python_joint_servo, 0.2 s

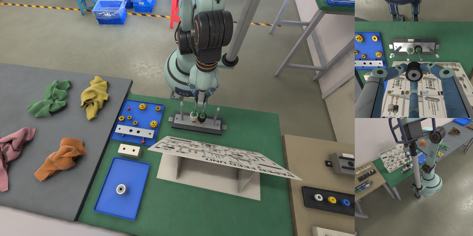R joints -17 -18 125 -4 62 -41, 269 79 1000, 0 0 -100, 50 87 0, 31, tips 0 -23 147, 21 11 147, -20 12 146. Torso joints 155. Base. Camera 626 71 1484, -47 -11 -88, -18 98 -3
arm.servo_j([-0.305, -0.312, 2.174, -0.066, 1.091, -0.717])
arm.gripper.move(0.031)
arm.move_thumb(0.000, -0.023, 0.147)
arm.move_index(0.021, 0.011, 0.147)
arm.move_middle(-0.020, 0.012, 0.146)
torso.move(0.155)
base.move(0.000, 0.000, 0.000)

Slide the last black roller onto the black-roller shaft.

arm.servo_j([-0.346, -0.307, 2.183, -0.075, 1.079, -0.672])
arm.gripper.move(0.016)
arm.move_thumb(0.000, -0.016, 0.144)
arm.move_index(0.012, 0.006, 0.143)
arm.move_middle(-0.012, 0.008, 0.143)
